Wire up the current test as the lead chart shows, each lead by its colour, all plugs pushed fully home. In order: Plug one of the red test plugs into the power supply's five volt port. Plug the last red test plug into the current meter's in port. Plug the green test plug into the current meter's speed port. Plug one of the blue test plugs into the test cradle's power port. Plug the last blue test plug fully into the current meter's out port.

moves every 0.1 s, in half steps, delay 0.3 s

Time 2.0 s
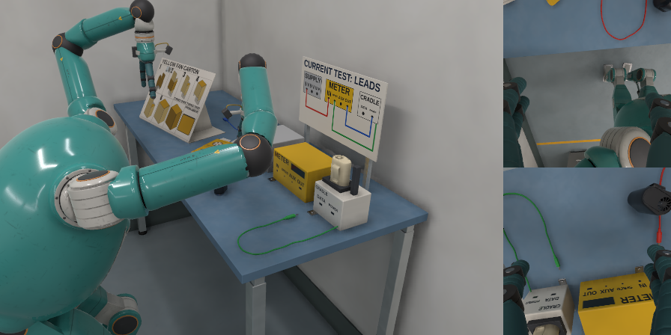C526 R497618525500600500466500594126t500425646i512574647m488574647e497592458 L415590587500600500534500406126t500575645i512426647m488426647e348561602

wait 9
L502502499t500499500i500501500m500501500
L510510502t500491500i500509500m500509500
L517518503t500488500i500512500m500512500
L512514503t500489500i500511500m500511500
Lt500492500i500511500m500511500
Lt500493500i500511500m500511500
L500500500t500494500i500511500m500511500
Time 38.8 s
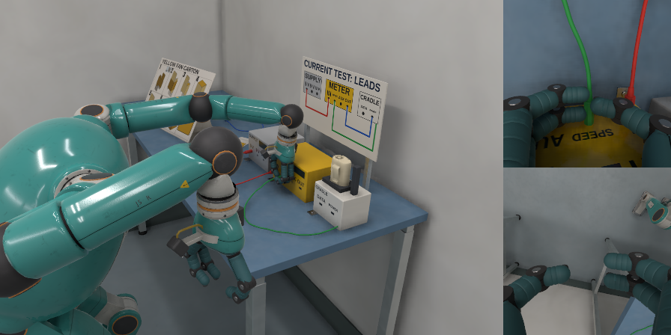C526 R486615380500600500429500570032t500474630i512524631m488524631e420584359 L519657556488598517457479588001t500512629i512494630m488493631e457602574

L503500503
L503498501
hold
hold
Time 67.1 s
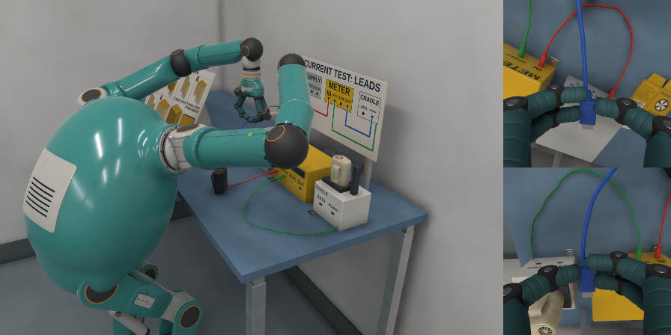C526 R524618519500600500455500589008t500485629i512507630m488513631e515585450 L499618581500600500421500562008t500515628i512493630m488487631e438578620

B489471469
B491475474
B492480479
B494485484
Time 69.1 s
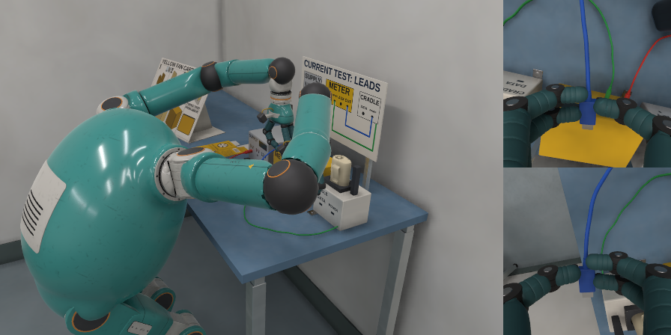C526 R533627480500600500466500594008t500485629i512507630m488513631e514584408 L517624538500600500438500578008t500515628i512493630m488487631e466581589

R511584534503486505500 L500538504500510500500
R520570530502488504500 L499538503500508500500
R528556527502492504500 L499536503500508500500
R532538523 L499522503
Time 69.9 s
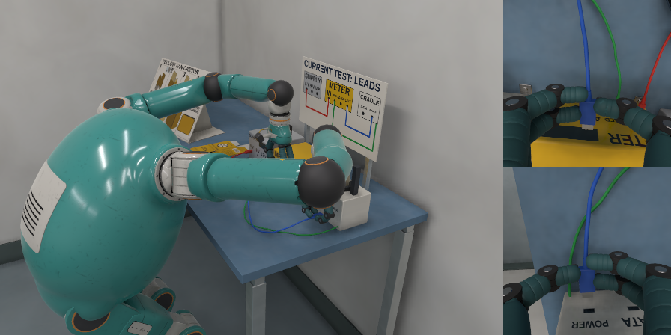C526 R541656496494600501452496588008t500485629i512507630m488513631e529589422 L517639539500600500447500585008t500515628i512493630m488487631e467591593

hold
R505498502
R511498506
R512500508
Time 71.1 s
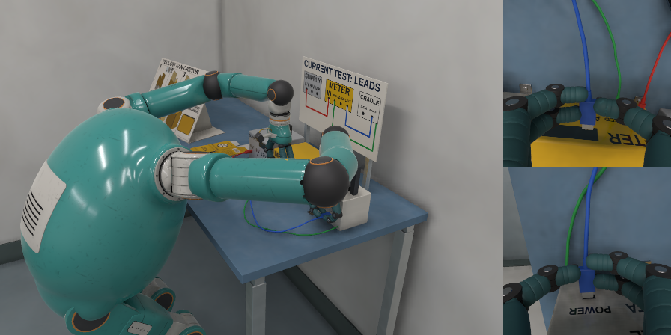C526 R547657498494600502452496588008t500485629i512507630m488513631e531591425 L517639539500600500447500585008t500515628i512493630m488487631e467590593

R515500509
R519500509
R519498509
R517498508
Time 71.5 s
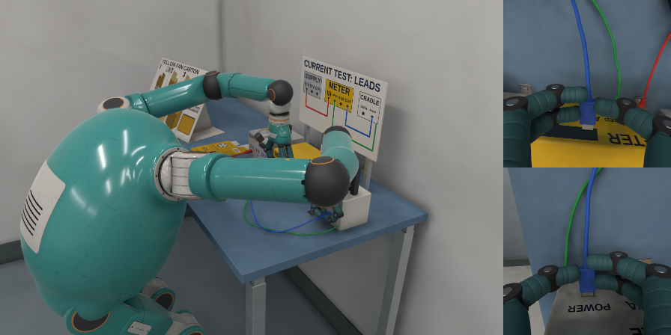C526 R547657499494600502452496588008t500485629i512507631m488513631e532591426 L517639539500600500447500585008t500515628i512493630m488487631e467590593

R513498505
R508500503
R503500501
R502500499
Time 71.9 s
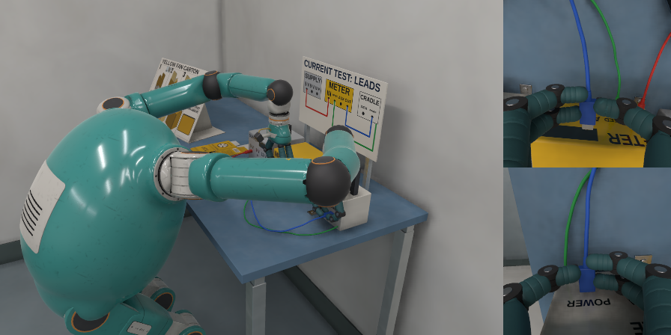C526 R549657500494600501452496588008t500485630i512507631m488513631e533591427 L517638539500600500447500585008t500515628i512493630m488487631e467590593

hold
hold
Rm500481490
Rt500514491i500491493m500488493
Rt500501497i500506498m500501498
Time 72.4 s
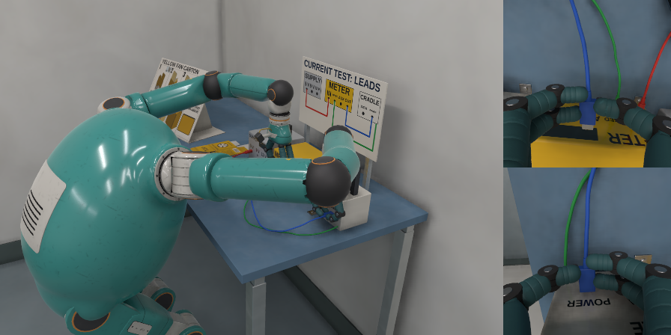C526 R549657500494600502452496588008t500485630i512507631m488513631e533591427 L517639539500600500447500585008t500515628i512493630m488487631e467590593

Rt500491501i500515500m500510500
Rt500488502i500517501m500512500
Rt500488502i500515501m500511500
Rt500495500i500507500m500505500
Ri500502500m500501500
Rt500501499
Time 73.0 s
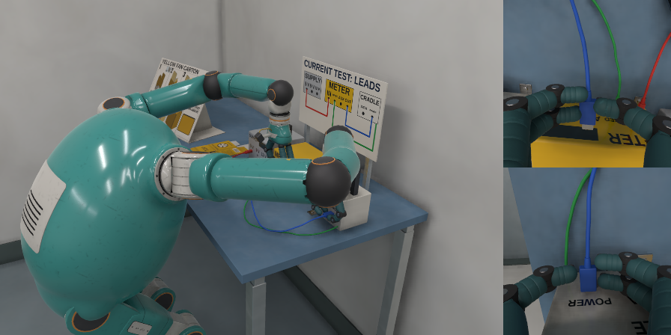C526 R549657499494600502452496588023t500479630i512518630m488520631e533591427 L517639539500600500447500585008t500515628i512493630m488487631e467590593

hold
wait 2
R500496500
R499478498
R493458494499500498500
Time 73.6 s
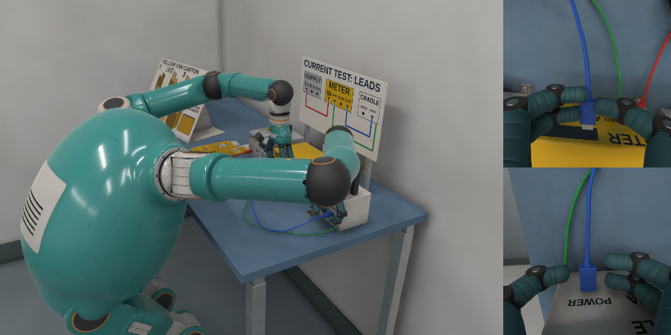C526 R549657500494600502452496588033t500474629i512525630m488525630e533591427 L517639539500600500447500585008t500515628i512493630m488487631e467590593

R471448480497500495500
R449448466497500493500 L500502496
R446448445499504494500 L496514473500504500500
R456450428498508496500 L496530453499506498500
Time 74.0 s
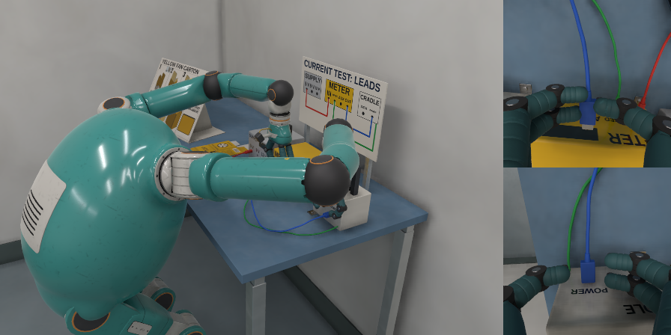C526 R548651499496600502452496588033t500474629i512525630m488525630e532590426 L517639539500600500447500585008t500515628i512493630m488487631e467590593

R463454414499510498500e424488429 L508546455497510497500
R467456409500512500500e415496429 L522554470492510497500
R468458407499512503500 L529550491490508498500
R469460409499512503500 L528540509490506498500
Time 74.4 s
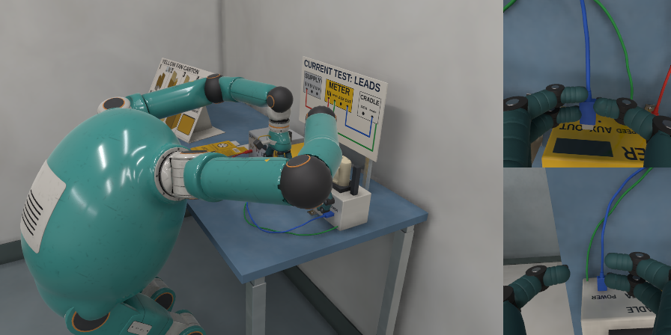C526 R537640485500600500456500590033t500474629i512525630m488525630e521585415 L517643532501600500450501587008t500515628i512493630m488487631e468591590

R475464421498510501500 L527536516489506496500
R482470438498508501500 L523530516491504495500
R491484467 L513518509495502498500
R497496488 L505506502
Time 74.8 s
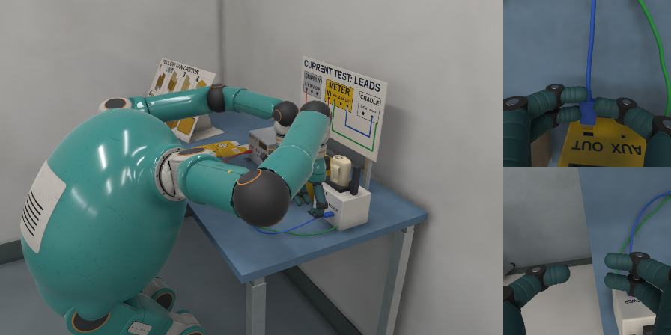C526 R531631466500600501464499593033t500474629i512525630m488525630e502585400 L523653531502600493455507589008t500515628i512493630m488487631e470599588

hold
hold
hold
hold
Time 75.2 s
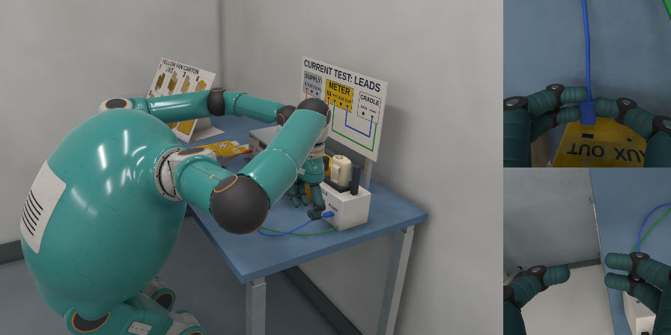C526 R529628459500600500466500594033t500474629i512525630m488525630e493586396 L525657533503599489457511589008t500515628i512493630m488487631e469603590

R501500502
hold
hold
hold
L509502505
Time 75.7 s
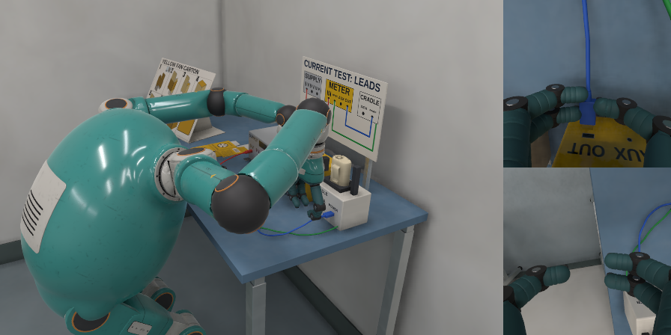C526 R529628459500600500466500594033t500474629i512525630m488525630e493585396 L525656533503599489457511589008t500515628i512493630m488487631e470603590

L516502506499500498500
L513502505
L508502503
L506502504
L506502504
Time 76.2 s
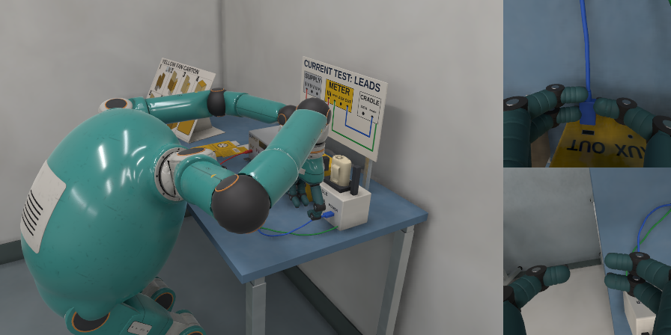C526 R529628459500600500466500594033t500474629i512525630m488525630e493585396 L527657533504599489457511589008t500515628i512493630m488487631e470603590

L506502504
L509500505t500484490i500513492m500515492
L511500506t500482489i500514491m500516491
L515500509t500481488i500516490m500518490
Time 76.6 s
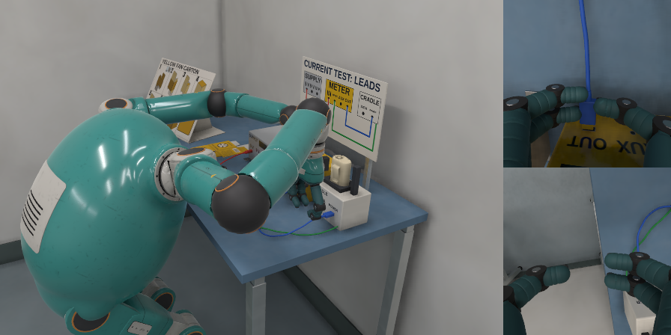C526 R529628459500600500466500594033t500474629i512525630m488525630e493585396 L528657534504599489457512589008t500515628i512493630m488488631e470603589

R503500501 L518500510
R503500501 L520500511t500481487
Lt500480487
hold
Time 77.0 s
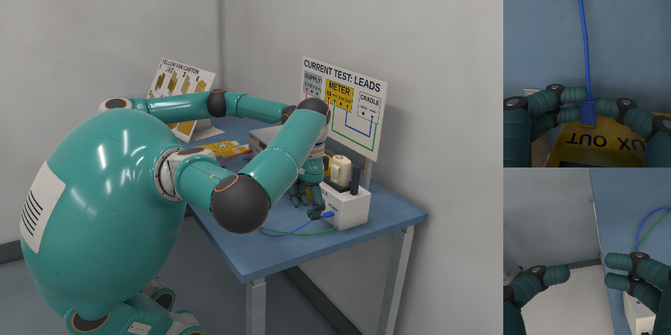C526 R529628459500600500466500594033t500474629i512525630m488525630e493585396 L529657535504599489457512589007t500515629i512493630m488488631e470603589

L509500505
L503502503
L503502501
hold
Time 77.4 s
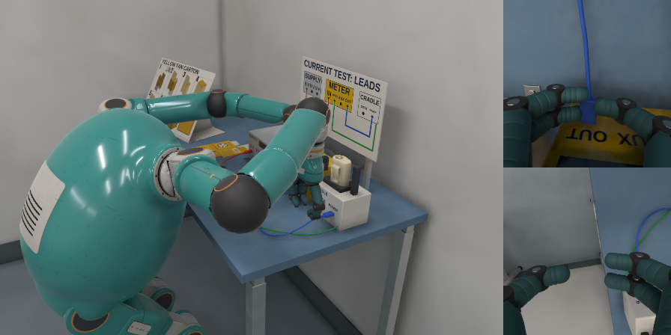C526 R529628459500600500466500594033t500474629i512525630m488525630e494585396 L530657535504599489457512589007t500515629i512493630m488488631e470604588

hold
L508500503
L511500506
L514500507
L515502509
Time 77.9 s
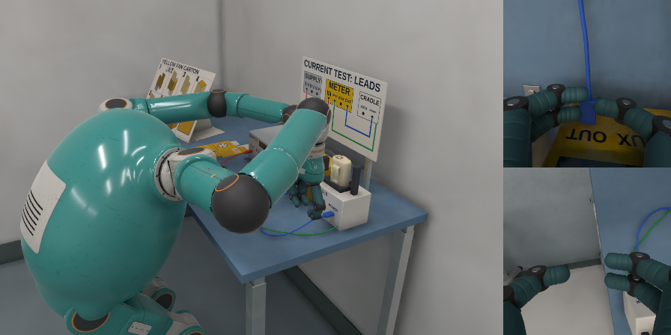C526 R529628460500600500466500594033t500474629i512525630m488525630e494585396 L530657535504599489457512589007t500515629i512493630m488488631e470604589

L515502509
hold
L509502505
L503502503
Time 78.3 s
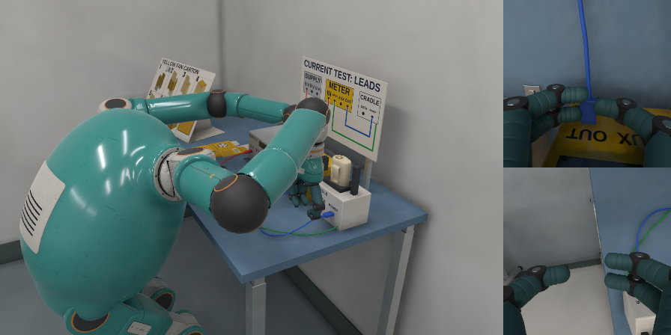C526 R529627459500600500466500594033t500474629i512525630m488525630e494585396 L530657535504599489457512590007t500515629i512493630m488488631e470604588

L503502501
Le501492497
hold
hold
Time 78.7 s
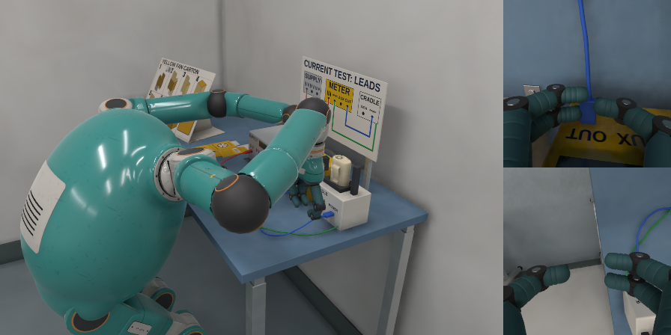C526 R529628459500600500466500594033t500474629i512525630m488525630e494585396 L530657535504599489457512589007t500515629i512493630m488488631e470604589

Lm500518489
Lt500487492i500508494m500511493
Lt500500499i500494499m500499497
Lt500509501i500485500m500489499
Lt500511502i500483501m500488499
Lt500511502i500483501m500489500
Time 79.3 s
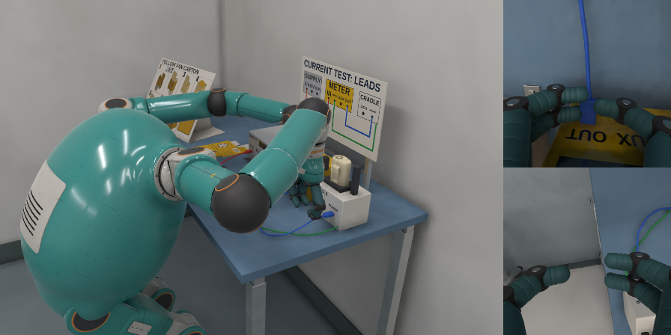C526 R529628459500600500466500594033t500474629i512525630m488525630e494585396 L530657535504599489457512589007t500515629i512493630m488488631e470603589

Lt500505501i500493501m500495501
Lt500501499i500499500m500499500
Lt500499499
Lm500501500
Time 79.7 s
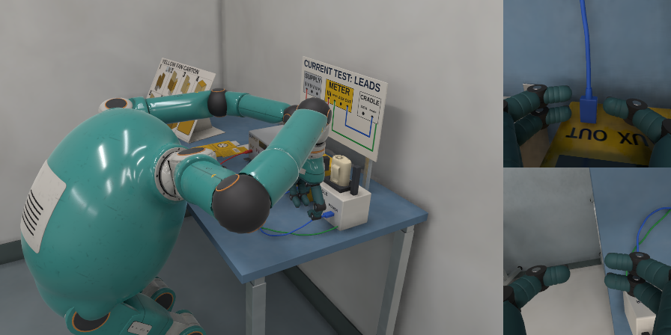C526 R529628459500600500466500594033t500474629i512525630m488525630e494585396 L531657535504599489457512589033t500526630i512475630m488476630e470603589

Lt500499500
hold
L500500500503500501500
L497500499507498501500
L497500497511496504500
L497500497513494505500
L497498497513494505500
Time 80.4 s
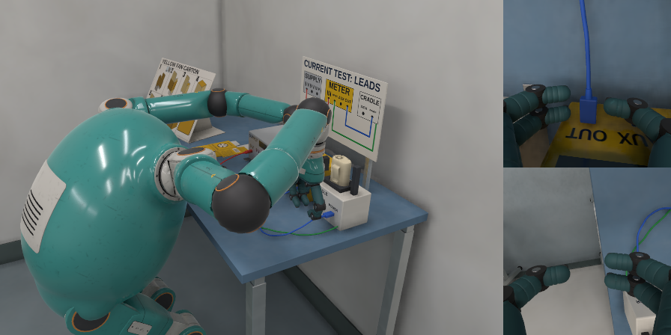C526 R529628460500600500466500594033t500474629i512525630m488525630e494585396 L531657535504599490457511589032t500525629i512476630m488476630e470602588

hold
hold
hold
hold
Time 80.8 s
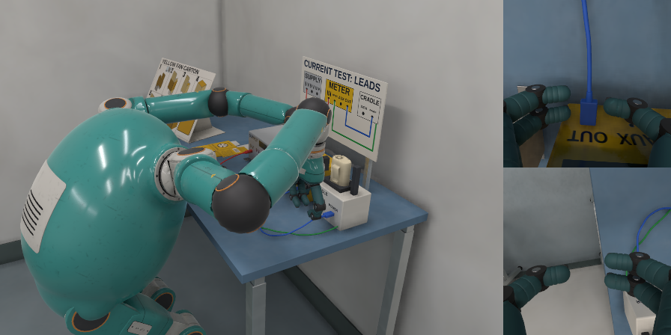C526 R529628459500600500466500594033t500474629i512525630m488525630e494585396 L530657535501600499453502588032t500525629i512476630m488476630e472601583

Lt500496500i500504500m500504500
Li500505500m500505500
Lt500496500m500505500
Lt500497500i500505500m500505500
Li500505500m500505500
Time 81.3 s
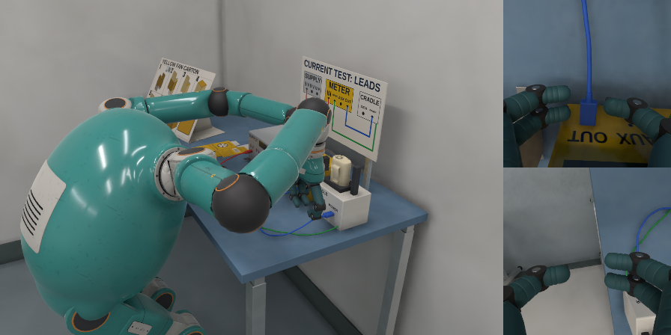C526 R529628460500600500466500594033t500474629i512525630m488525630e494585396 L530657535501600499453501588030t500524629i512477630m488477630e472600583

Lt500497500i500505500m500505500
Lt500497500i500505500m500505500
Lt500496500i500505500m500505500
Lt500499500i500505500m500505500
